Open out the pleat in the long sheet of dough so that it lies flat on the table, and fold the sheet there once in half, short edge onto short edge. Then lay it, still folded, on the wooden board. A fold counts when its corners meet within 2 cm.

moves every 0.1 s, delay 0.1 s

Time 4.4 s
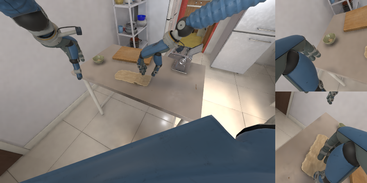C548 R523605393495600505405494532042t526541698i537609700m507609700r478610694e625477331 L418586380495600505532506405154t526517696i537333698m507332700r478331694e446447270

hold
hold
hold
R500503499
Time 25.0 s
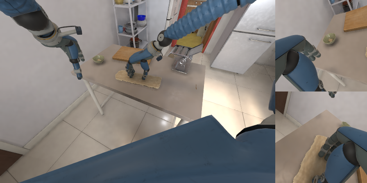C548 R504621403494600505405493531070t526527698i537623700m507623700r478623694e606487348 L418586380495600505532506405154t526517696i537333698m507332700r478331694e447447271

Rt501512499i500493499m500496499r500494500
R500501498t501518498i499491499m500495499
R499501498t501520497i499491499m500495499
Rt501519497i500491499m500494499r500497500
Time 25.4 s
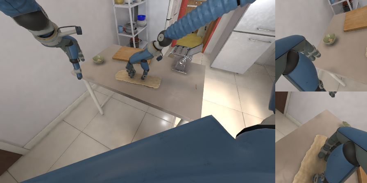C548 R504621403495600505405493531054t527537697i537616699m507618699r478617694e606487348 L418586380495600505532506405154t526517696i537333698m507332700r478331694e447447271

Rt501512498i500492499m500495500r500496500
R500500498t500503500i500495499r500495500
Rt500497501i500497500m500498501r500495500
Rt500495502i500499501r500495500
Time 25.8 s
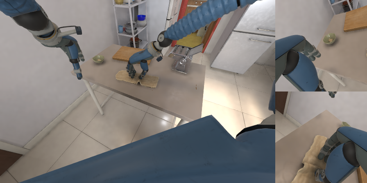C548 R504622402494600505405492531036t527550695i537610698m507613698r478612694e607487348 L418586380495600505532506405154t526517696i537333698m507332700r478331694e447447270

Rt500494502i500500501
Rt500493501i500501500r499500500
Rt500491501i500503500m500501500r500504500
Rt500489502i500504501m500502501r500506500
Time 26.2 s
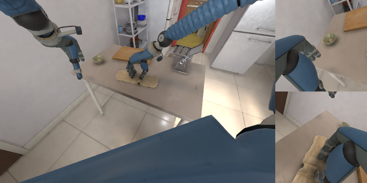C548 R504621402494600505405492531041t527545696i537611699m507612699r478610694e607488348 L418586380495600505532506405154t526517696i537333698m507332700r478331694e447447270

Ri500503501
Rt499490502
Rt500496501i500499500r500497500
Rt500502500i500497499m500499499r500493500
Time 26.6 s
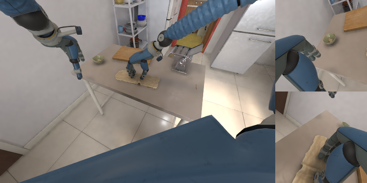C548 R504621403494600505405492531048t527539697i537613700m507613700r478614694e607487348 L418586380495600505532506405154t526517696i537333698m507332700r478331694e447447271

R500502498t500507499i500495499m500497499
Rt501509499i500494499
hold
Rt501513497i500493498m500496499r500499500
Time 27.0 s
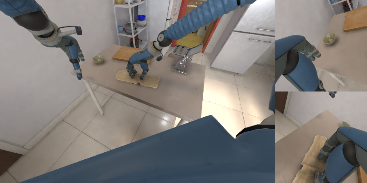C548 R504621402494600505405493531041t526543697i537609699m507611699r478608694e606487348 L418586380495600505532506405154t526517696i537333698m507332700r478331694e447447271

Rt501517496i500491498m500495499r500498500
R500501499t501516496i500491498m500495499
Ri500493499m500496500r500498500
Rt501507499i500494499m500496500r500497500
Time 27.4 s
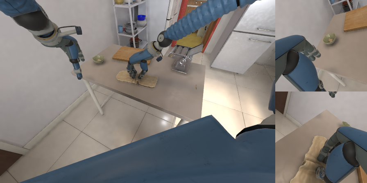C548 R504622402494600505405493531019t527558694i537602698m507605698r478606694e606487348 L418586380495600505532506405154t526517696i537333698m507332700r478331694e447447271

R500500498r500497500
Rt500502500i500496500m500498500r500497500
Rt500497502i500498501m500499501r500497500
Rt499495502i500500501m500500501r500497500
Rt499494502r500497500
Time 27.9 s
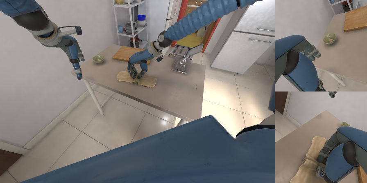C548 R504622403493600505405492531014t528560695i537598698m507602698r478601694e607488348 L418586380495600505532506405154t526517696i537333698m507332700r478331694e447447270

Rt499494502i500501501m500500501r500497500
Rt500498501i500499500m500499500
Rt500500501
Rt501510497i500493498m500496499r500498500
Rt502520493i500488496m500493498
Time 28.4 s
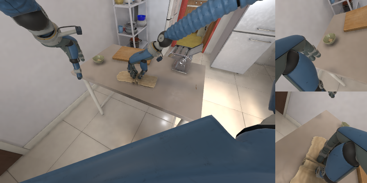C548 R504622403493600505405492531016t527558696i537598698m507601698r478598694e607488348 L418586380495600505532506405154t526517696i537333698m507332700r478331694e447447271

Rt502522492i500486496m500492498
Ri500488496r500499500
Rt502517494i500488497m500495499r500499500
Rt502518494i499487497r500498500
Rt502518493i499487496m500495498r500498500
R500501498t502519493i499486496m501495499r500497500
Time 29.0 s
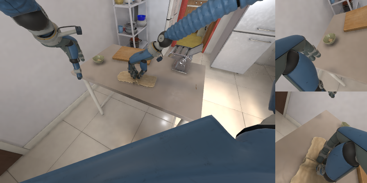C548 R504622402493600505405492531003t528565695i537594698m507594697r478595694e607488348 L418586380495600505532506405154t526517696i537333698m507332700r478331694e447447270

Rt502520492i500485495m501494498
Rr500498500
Rt502521492i500485495
Rr500499500
hold
Rm500495498r500499500
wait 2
Rt502521492
R500500498
Ri499484495
R500499499
Rt502522492m500494499r500499500
R501498499m500494498
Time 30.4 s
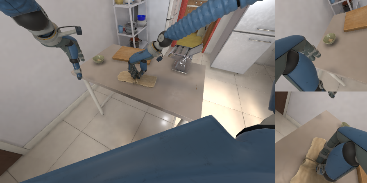C548 R503621403493600505405492531002t528565695i536593699m507592698r478591694e607488348 L418586380495600505532506405154t526517696i537333698m507332700r478331694e447447271

Rt502523491i500484494
R501497499t502523491i500483494m500494498r500498500
hold
R500496498r500499500
R500496498t502523491i499482494m501494497
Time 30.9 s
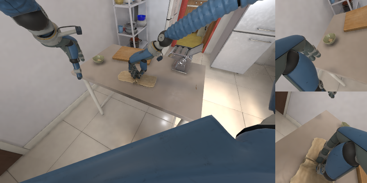C548 R504621402494600505405492531001t528566696i537593699m507591698r478589694e607488348 L418586380495600505532506405154t526517696i537333698m507332700r478331694e447447270

R500495498
hold
Rt502524491m500494498r500499500
hold
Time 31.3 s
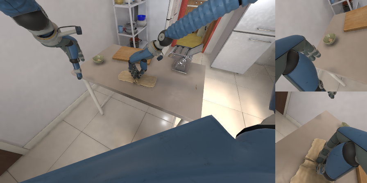C548 R504620402494600505405492531001t528565696i537593699m508591698r478589694e607487347 L418586380495600505532506405154t526517696i537333698m507332700r478331694e447447270

R499498499i500482494
Rt502525490i500481493m500493497r500499500
hold
R499497499i499481493r500499500
R499495499
R499493499
R499491498
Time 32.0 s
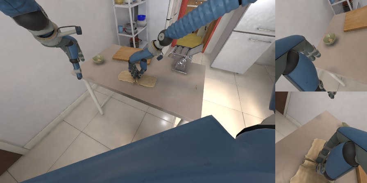C548 R504620402494600505405492531000t528566696i537593700m507590698r478587694e607487347 L418586380495600505532506405154t526517696i537333698m507332700r478331694e447447270

R500489498
R500487498
R500485499m501493497
R499484499
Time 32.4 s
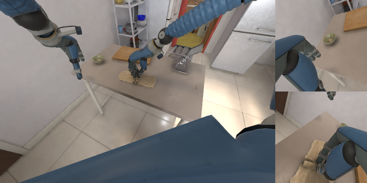C548 R504618402494600505405492531000t528566696i537593700m507590698r478587694e608485346 L418586380495600505532506405154t526517696i537333698m507332700r478331694e447447270

R499483499
R499483499
R499483499
R499484499
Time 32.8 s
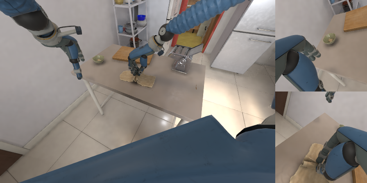C548 R504613402494600505405492531000t528566696i537593700m508590698r478587694e609483344 L418586380495600505532506405154t526517696i537333698m507332700r478331694e447447270

R499487499
hold
hold
hold
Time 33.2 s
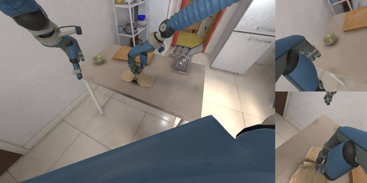C548 R504609402494600505405492531000t528566696i537593700m508590698r478587694e609481343 L418586380495600505532506405154t526517696i537333698m507332700r478331694e447447270

hold
R499495498
R499492499
R499488499
R499485499
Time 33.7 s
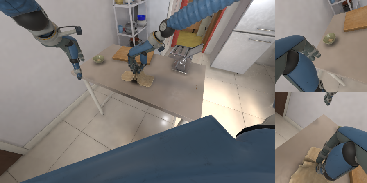C548 R504609402494600505405492531000t528566696i537593700m508590698r478587694e609481343 L418586380495600505532506405154t526517696i537333698m507332700r478331694e447447270

R500483499
R500482499
R500482498
R499480498
